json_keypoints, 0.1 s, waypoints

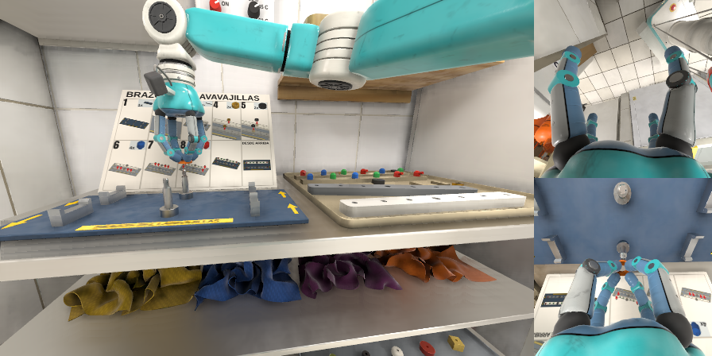R 537 -116 94, 1 1 -100, 96 30 1, 12, tips 0 -12 121, 13 0 122, 0 13 122, -15 0 122. L 296 340 127, 0 0 -100, 0 -100 0, 126, tips 0 73 123, 73 0 123, 0 -73 123, -73 0 123. Base. Head -34 12. Camera 155 -52 123, 81 -55 -20, -56 -83 0
{"right": {"points": [535.8, -116.6, 214.3, 521.4, -120.3, 94.2, 551.9, -110.9, 94.5], "thumb": [0.0, -12.0, 121.4], "index": [12.5, 0.0, 121.8], "middle": [0.0, 13.4, 121.5], "ring": [-14.8, 0.0, 121.7]}, "left": {"points": [296.0, 340.2, 247.3, 295.8, 267.2, 127.3, 295.8, 413.3, 127.3], "thumb": [0.0, 72.7, 123.1], "index": [72.8, 0.0, 123.1], "middle": [0.0, -72.8, 123.1], "ring": [-72.8, 0.0, 123.1]}, "base": [0.0, 0.0, 0.000], "head": [-0.599, 0.203]}

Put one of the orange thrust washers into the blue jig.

{"right": {"points": [531.6, -111.5, 204.3, 523.3, -115.3, 84.2, 542.5, -109.3, 84.4], "thumb": [0.0, -9.8, 120.4], "index": [6.3, 0.0, 118.9], "middle": [0.0, 8.7, 119.1], "ring": [-9.7, 0.0, 119.2]}, "left": {"points": [295.1, 340.3, 247.5, 295.0, 267.2, 127.5, 295.0, 413.3, 127.5]}, "base": [0.0, 0.0, 0.001], "head": [-0.584, 0.208]}
